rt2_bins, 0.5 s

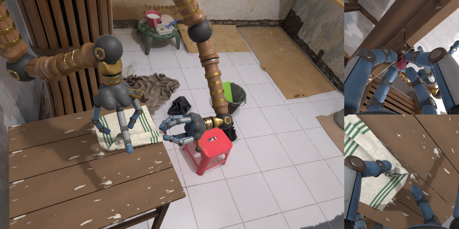R 451 69 839, 31 0 -95, 0 -100 0, 60, tips 0 -40 179, 144 0 160, 0 40 179, -144 0 159. L 453 260 727, -7 -100 0, 100 -7 0, 29, tips 0 24 179, 25 0 179, 0 -25 179, -25 0 179. Camera 934 -37 1540, -53 34 -77, 38 91 15

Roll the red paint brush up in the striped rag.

0 128 128 128 128 128 128 176 128 128 128 128 128 128 128 128 128 128 128 128 128 128 128 128 128 128 238 128 123 128 122 128 128 128 132 128 135 128 128
